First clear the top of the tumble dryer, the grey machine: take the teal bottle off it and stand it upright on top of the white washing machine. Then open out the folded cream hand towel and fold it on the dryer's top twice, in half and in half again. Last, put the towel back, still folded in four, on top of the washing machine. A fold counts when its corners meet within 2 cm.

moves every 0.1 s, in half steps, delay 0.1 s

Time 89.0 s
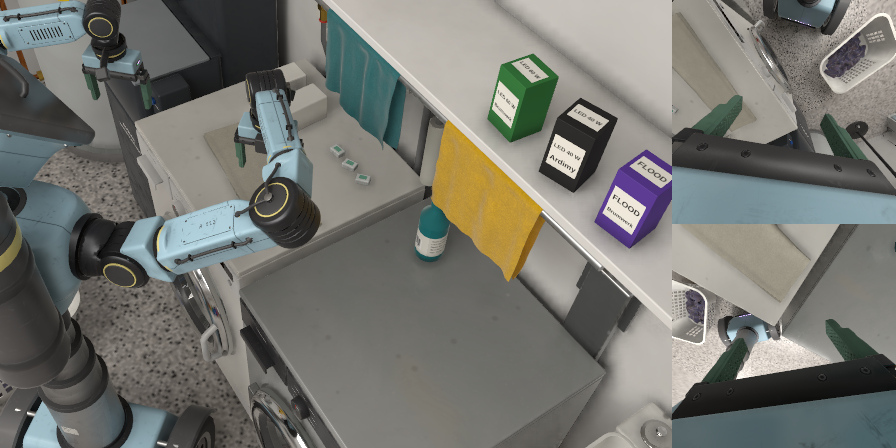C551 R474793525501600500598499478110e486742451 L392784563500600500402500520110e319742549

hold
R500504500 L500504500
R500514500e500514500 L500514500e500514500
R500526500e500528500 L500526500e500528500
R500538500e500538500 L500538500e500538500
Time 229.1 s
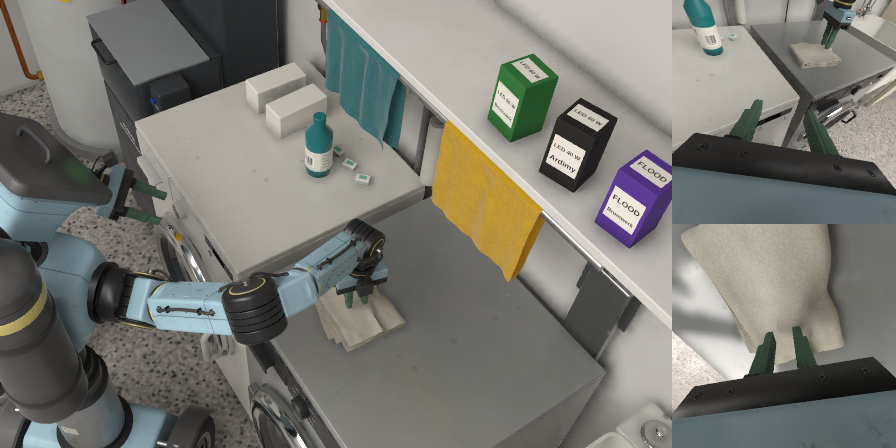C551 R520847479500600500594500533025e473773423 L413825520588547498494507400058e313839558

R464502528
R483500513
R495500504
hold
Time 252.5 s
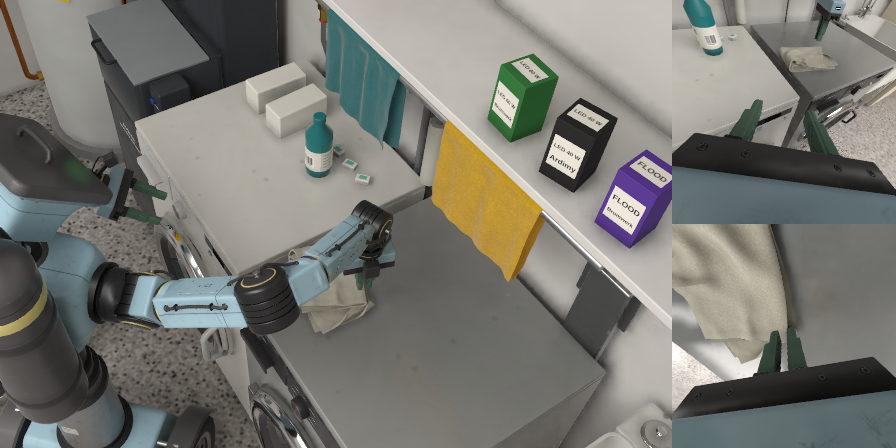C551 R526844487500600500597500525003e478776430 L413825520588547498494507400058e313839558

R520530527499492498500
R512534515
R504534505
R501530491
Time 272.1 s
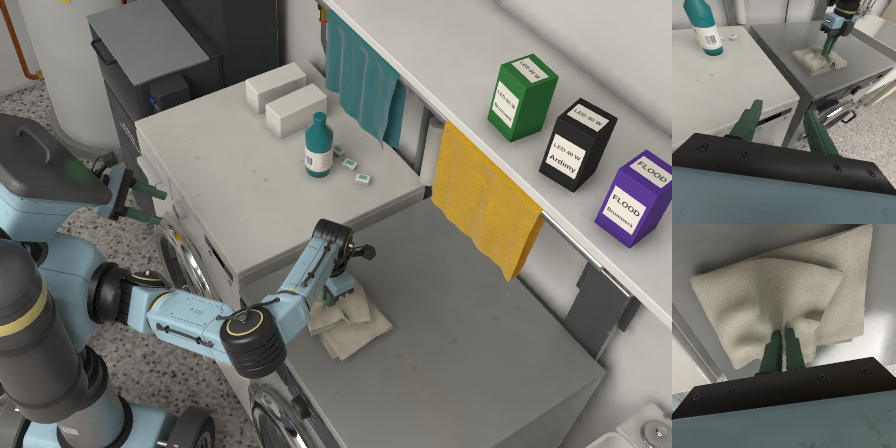C551 R507849479500600500554500416007e473783413 L413825520588547498494507400058e313839558

hold
R500496500
R498482505
R493464511498500501500
R491446516497500503500
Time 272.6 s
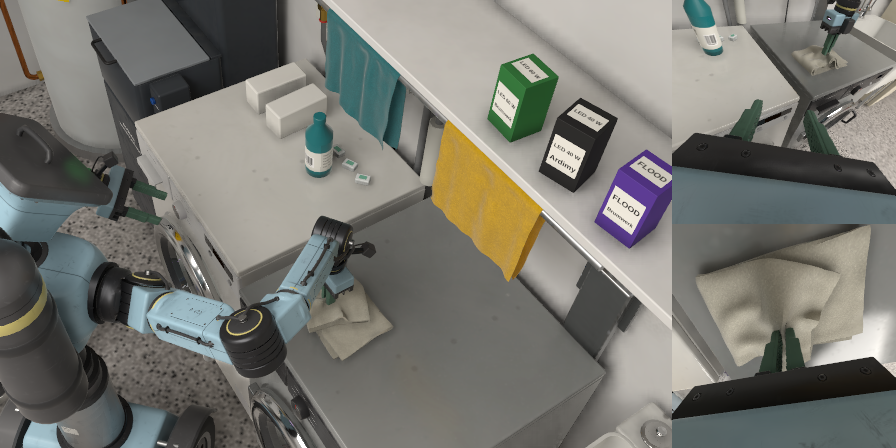C551 R507846479500600500554500416007e473783413 L413825520588547498494507400058e313839558

R488434519
R490426514497498503500
R495422508498498505500
R500420500498500505500
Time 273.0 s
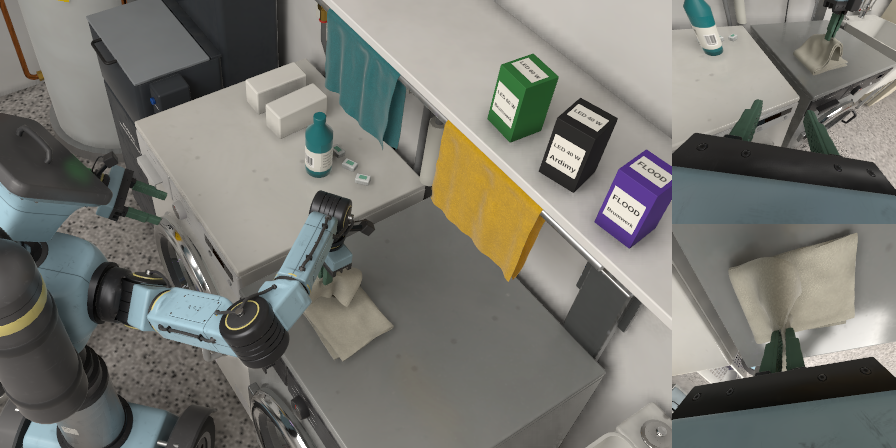C551 R505833482498600498554499416007e474780416 L413825520588547498494507400058e313839558

R505418492498500505500
R510418486497500503500
R515420482497500503500
R518426474497500503500
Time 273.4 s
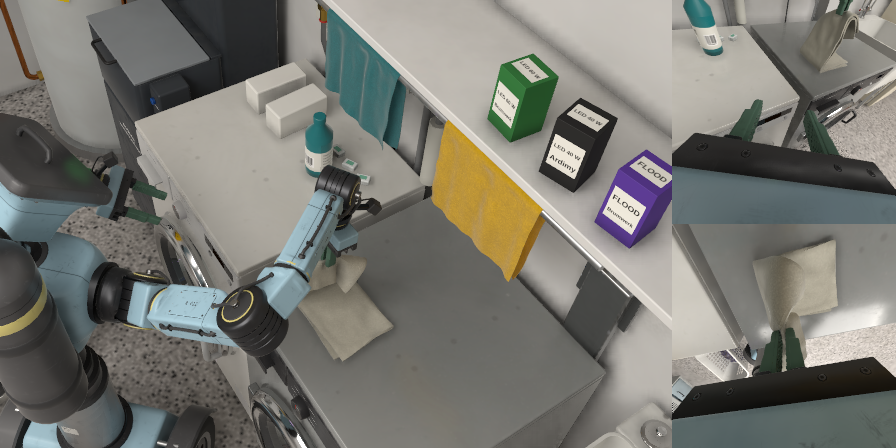C551 R506814481494600496554500416007e473776419 L413825520588547498494507400058e313839558

R522434468
R527438462e484472508
R528442460e474460512
R528442460e478466515
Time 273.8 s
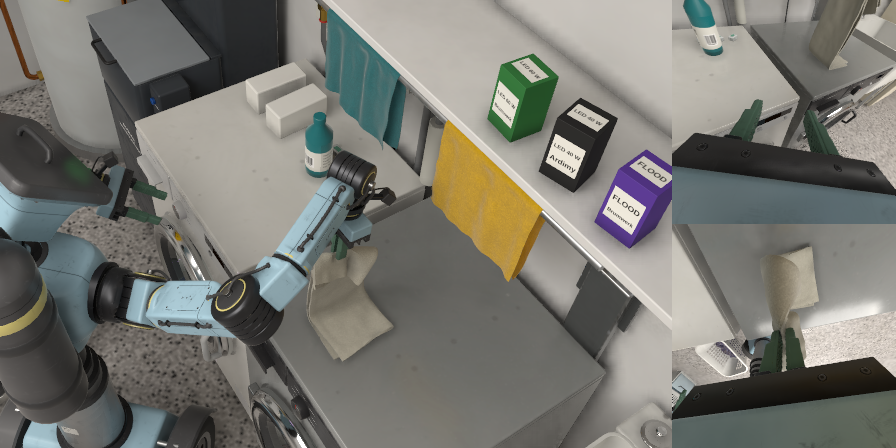C551 R511799473493600495554500416007e471771422 L413825520588547498494507400058e313839558

R528444460e485474518
R524456468e486474520
R517468477e484474519
R508482488e490484512
